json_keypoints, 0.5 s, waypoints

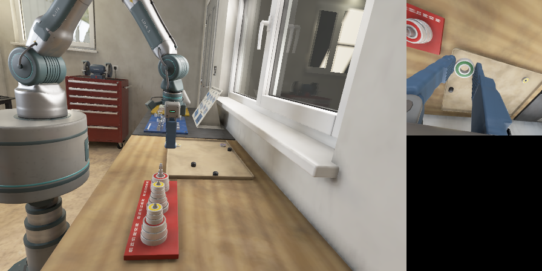R 412 -308 920, 5 11 -99, 36 93 12, 39. Base. Camera 116 -991 1156, 51 81 -27, 86 -51 9
{"arm": {"points": [405.7, -321.2, 1039.4, 401.0, -335.4, 916.8, 422.1, -281.1, 923.7]}, "base": [0.0, 0.0, 0.000]}

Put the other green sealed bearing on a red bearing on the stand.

{"arm": {"points": [335.3, -423.1, 1040.0, 331.3, -433.7, 918.0, 350.5, -388.6, 923.4]}, "base": [0.0, -0.2, 0.000]}
